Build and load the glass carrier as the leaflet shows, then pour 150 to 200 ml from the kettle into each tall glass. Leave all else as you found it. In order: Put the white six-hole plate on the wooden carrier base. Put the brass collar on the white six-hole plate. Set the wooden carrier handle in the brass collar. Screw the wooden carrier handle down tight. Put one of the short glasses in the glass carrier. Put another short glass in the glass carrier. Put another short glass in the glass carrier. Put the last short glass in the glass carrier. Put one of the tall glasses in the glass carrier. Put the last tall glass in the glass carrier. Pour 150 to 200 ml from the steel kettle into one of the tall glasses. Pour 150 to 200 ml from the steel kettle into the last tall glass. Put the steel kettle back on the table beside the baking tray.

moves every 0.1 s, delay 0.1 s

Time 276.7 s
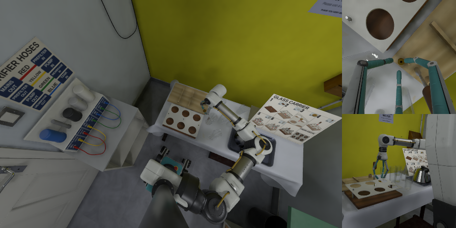C570 R574742347500600500521500598037t500475699i521512699m477513699e613670264

R498504504500495500500t500502500i498499500m503498500
R498504503500495499500t500495502i505503502m496502502
R498505502500496499500
R498505501
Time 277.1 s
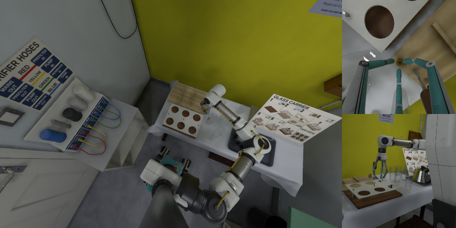C570 R574743349500600499516500599035t500475700i520512699m479512700e612670265

R499506500
R499506500
R499505500
R499504500
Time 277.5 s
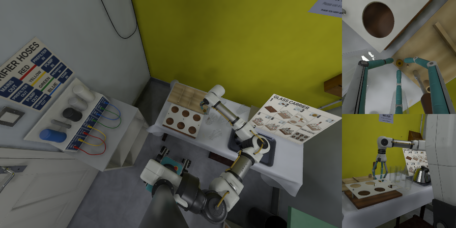C570 R574746349501600499515500599037t500475700i521512700m478512700e612671265

R498503500
R498503500
R498503500
R499503500
